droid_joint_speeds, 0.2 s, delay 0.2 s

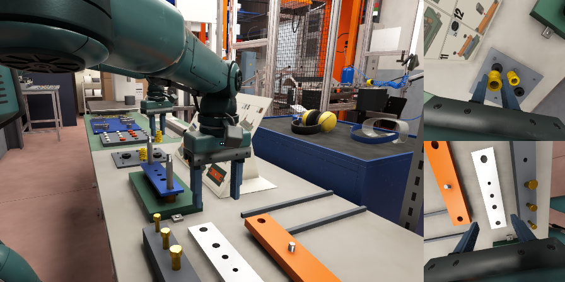R joints 106 53 -114 99 -82 78 -47, 475 -280 113, 0 0 -100, -100 0 0, 67. L joints 102 47 -112 82 100 -78 -43, 531 298 106, 0 0 -100, -97 -25 0, 28. Torso joints 419. Base. Camera 258 -681 337, 44 86 -25, 89 -45 1

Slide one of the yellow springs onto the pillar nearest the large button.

[0.00, 0.00, 0.00, 0.00, 0.00, 0.00, 0.00, 0.39, 0.15, -0.46, 0.01, 0.05, 0.17, -0.03, 0.47, 0.87, -0.002, 0.000, 0.000, 0.00]
